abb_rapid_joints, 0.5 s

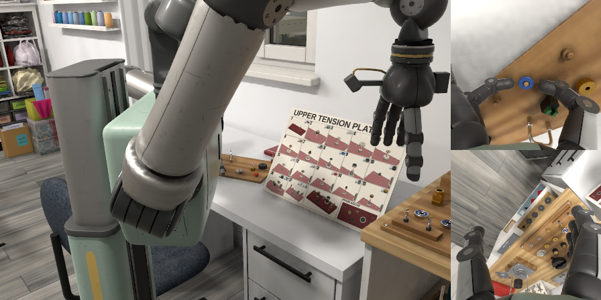R joints 155 18 -123 93 -84 59 60, 467 -131 376, 0 0 -100, 0 100 0, 126, tips 0 -75 145, 23 74 147, 0 74 147, -23 74 147. L joints 79 146 -94 114 -77 4 -7, 11 636 16, 0 -1 -100, -43 90 0, 32, tips 0 26 129, 23 -102 129, 0 -24 131, -23 -103 129. Torso joints 565. Base. Camera 261 -788 629, -12 93 -35, 99 11 -4
T_ROB_R: MoveAbsJ [154.6,18.0,-123.4,93.5,-83.8,59.1,59.7], vmax, fine, tool0;
T_ROB_R: g_MoveTo 126.1;
T_ROB_R: Set_thumb [0.0,-75.3,145.1];
T_ROB_R: Set_index [23.0,73.6,146.7];
T_ROB_R: Set_middle [0.0,73.6,146.7];
T_ROB_R: Set_ring [-23.0,73.6,146.7];
T_ROB_L: MoveAbsJ [79.3,146.2,-94.2,113.6,-77.5,4.2,-7.1], vmax, fine, tool0;
T_ROB_L: g_MoveTo 31.9;
T_ROB_L: Set_thumb [0.0,26.1,129.1];
T_ROB_L: Set_index [23.0,-102.1,129.4];
T_ROB_L: Set_middle [0.0,-23.6,130.7];
T_ROB_L: Set_ring [-23.0,-102.6,129.3];
Set_torso [565.0];
Set_base [0.0,0.0,0.0];

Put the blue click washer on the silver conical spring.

T_ROB_L: MoveAbsJ [79.2,146.0,-94.0,113.5,-77.6,4.3,-7.1], vmax, fine, tool0;
T_ROB_L: g_MoveTo 16.5;
T_ROB_L: Set_thumb [0.0,17.2,129.1];
T_ROB_L: Set_index [23.0,-101.9,129.4];
T_ROB_L: Set_middle [0.0,-14.7,130.7];
T_ROB_L: Set_ring [-23.0,-102.3,129.5];
